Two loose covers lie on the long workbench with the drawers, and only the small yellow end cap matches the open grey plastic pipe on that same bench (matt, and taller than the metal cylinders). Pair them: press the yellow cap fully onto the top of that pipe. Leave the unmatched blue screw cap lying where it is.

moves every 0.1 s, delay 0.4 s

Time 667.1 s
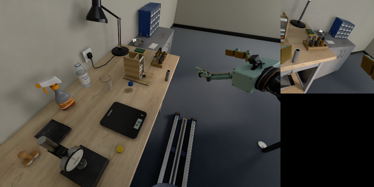C549 R593588386467528590586470541176e597453279

hold
B498500500
B491500500
B482500500
B473500500
B465500500
B458500500
B451500500
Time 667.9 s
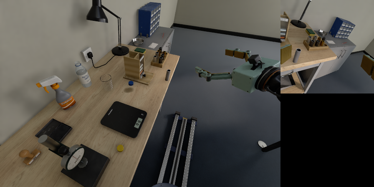C549 R593588386467528590586470541176e597453279

B445500501
B441500501
B437500500
B435500500
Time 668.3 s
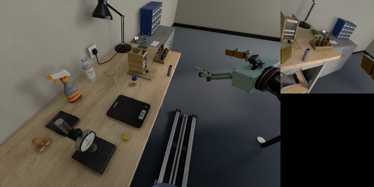C549 R593588386467528590586470541176e598453281

B433500500
B434500500
B435500500
B437500501
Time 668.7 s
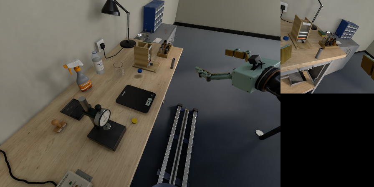C549 R593588386467528590586470541176e598453282

B440500501
B445500500
B451500500
B457500500
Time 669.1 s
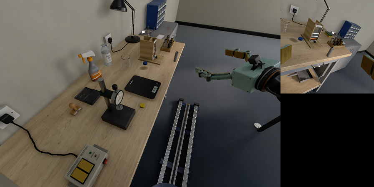C549 R593588386467528590586470541176e598453282

B465500500
B472500500
B481500500
B490500500
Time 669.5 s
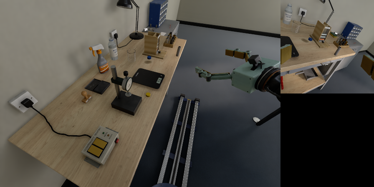C549 R593587386467528590586470541176e598453281

hold
hold
hold
hold
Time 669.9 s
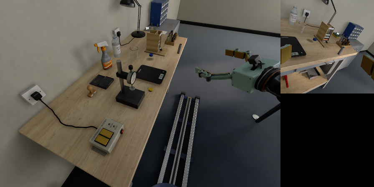C549 R593587386467528590586470540176e597453280

hold
R490503498498499500460
R479507497495498500460
R466510495492497499460
R458514493490495499460
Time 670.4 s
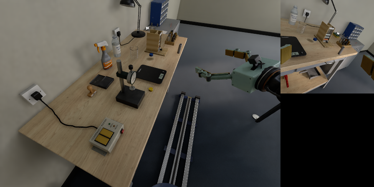C549 R593588386467528590586470541176e597453279

R450517492488494498460
R448520493487494498460
R446520493487493498460
R448523494486493499460
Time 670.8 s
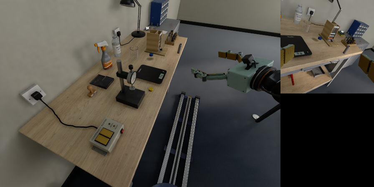C549 R585590385465533587585473545159e592451278

R449525496486493499460
R450527498487493499469
R454531501487493499500
R458533504487493499500
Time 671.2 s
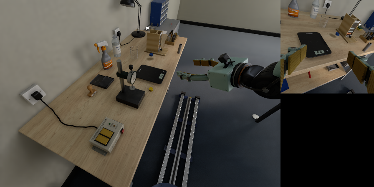C549 R563598382459548578581479555105e579448278

R467532508489494499500
R476530509491495499500
R485525509493496500500
R490519507494497500500
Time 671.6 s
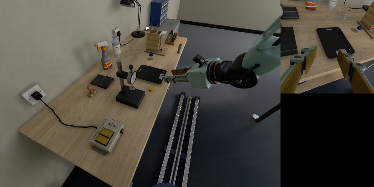C549 R542610381454562563575490565060e569449284

R496510504
hold
R501500499
hold
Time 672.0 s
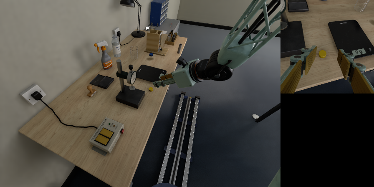C549 R530623385451571551570498571060e565455297

R499501501
R496506503
R491514505
R486522507
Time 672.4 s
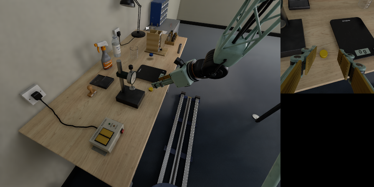C549 R529626386450572548569500572060e565456300

R483526507
R485526508
R488523507
R492518505
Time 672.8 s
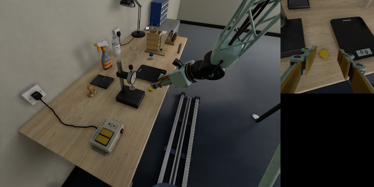C549 R527629387450572548569500572060e564458303

R495513504
R498506502
hold
hold
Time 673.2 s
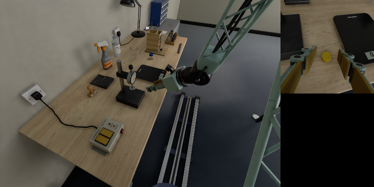C549 R521639390450572548569500572060e561466315

hold
R499501500500500500460
R500500500500500500460
R500500500500500500460
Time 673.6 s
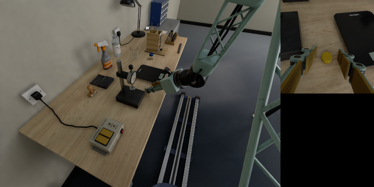C549 R520643391450572548569500572060e560468319

R500500500500500500460
R500500500500500500460
R500500500500500500468
R500498500
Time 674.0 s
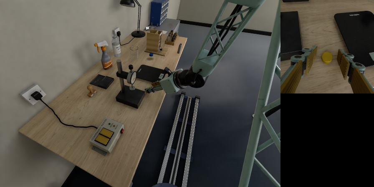C549 R520643391450572548569500572052e560468319

R501490502
R503479504
R506467507
R508459510500501500500
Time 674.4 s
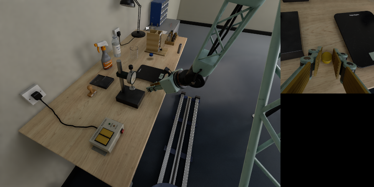C549 R520643391450572548569500572029e560468319

R514454516500502500500
R518454523500504500500
R524459530500505500500
R528466534501506500500
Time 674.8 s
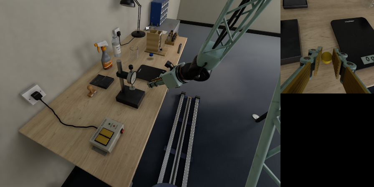C549 R521632394450572548570500572029e560463311

R531474538501507500500
R533481541501507500500
R535489544502508500500
R536495545502508500500
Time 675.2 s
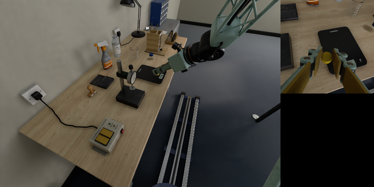C549 R530614404453573550573500568029e562455297

R536498545502509500500
R536499544502509499500
R536499544502509499500
R535500545502509499500
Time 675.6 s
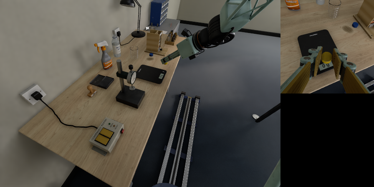C549 R545607421457573554579501561029e566456299

R535500545502509499500
R535500544503509499500
R536500544503509499500
R536501544502509500500
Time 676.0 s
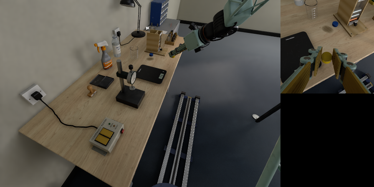C549 R560607440463573558585502552029e572462308

R535502545502508500500
R535501545503507499500
R534502544503507499500
R533502542502507499500
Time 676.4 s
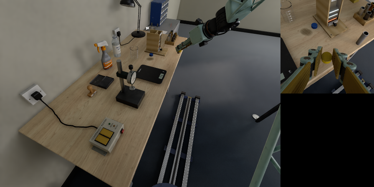C549 R576607459470573561590501543029e577469317

R529504538502506500500
R523503532503505500500
R517503525
R512503518503503499500
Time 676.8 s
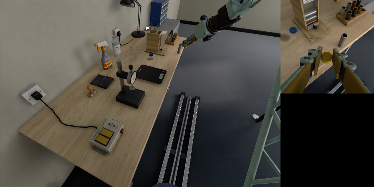C549 R592607477476573564594501534029e584479328

R506502510
R501501503
hold
hold
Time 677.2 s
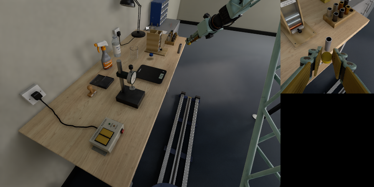C549 R601609489479573565595501530029e588488336

hold
hold
R496503507503500501500
R493506514506500502500
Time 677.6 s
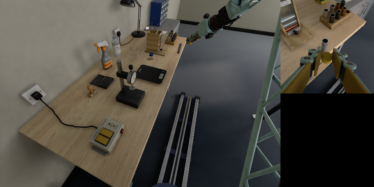C549 R603609491481572567596500528029e589489337

R491508518509500503500
R491506518511500503500
R492505518512500503500
R493508518512500504500
R493508518513500504500
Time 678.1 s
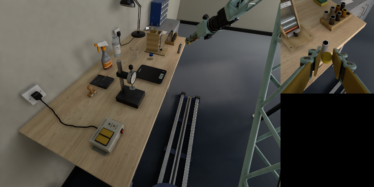C549 R601610494480569569596500528029e589491339

R493509519512500503500
R493513518511500503500
R494515515508500502500
R497514509505500501500
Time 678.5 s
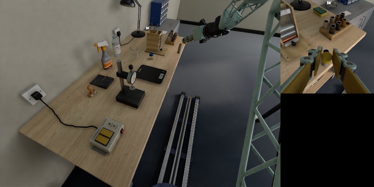C549 R597613501477558578596500528029e589496343

R499509504
hold
hold
hold
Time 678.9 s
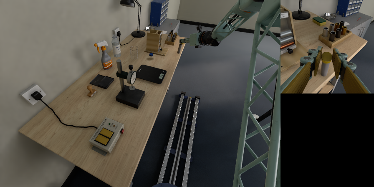C549 R594619509475546585596500529029e590505349

R499500501
R499500502
R499500503499500500500
R499500504497500500500
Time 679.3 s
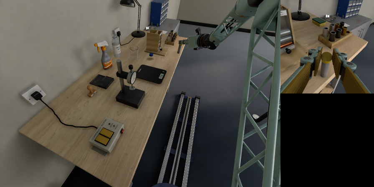C549 R594621510474544586596500528029e591507351

R498500504494500499500
R498501503492500497500
R499500503490501496500
R500500503489501496500
